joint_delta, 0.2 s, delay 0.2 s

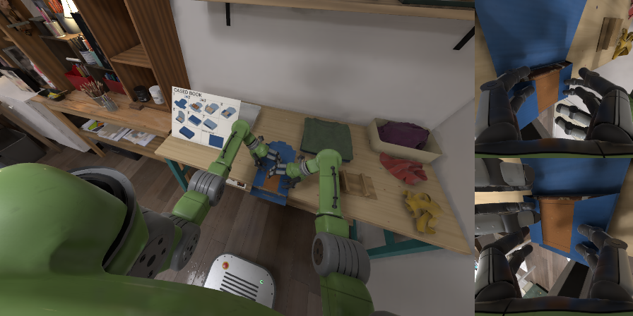R joints -4 -9 77 26 70 -112 132, 530 -24 70, 0 55 -83, 1 -83 -55, 76, tips 18 -46 147, 18 46 147, -18 45 146, -18 -46 147. L joints -1 13 52 29 78 -112 130, 594 22 75, 0 -67 -74, 1 -74 67, 76, tips 18 46 147, 18 -46 147, -18 -42 147, -18 45 147. Torso joints 717. Base. Camera 102 26 737, 57 21 -79, 34 -94 0

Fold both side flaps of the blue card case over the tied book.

R503503491497502503492507t500500500i500507500m500510500r500500500 L500502498499500501499501t500500500i500500500m500492500r500500500 B500500500
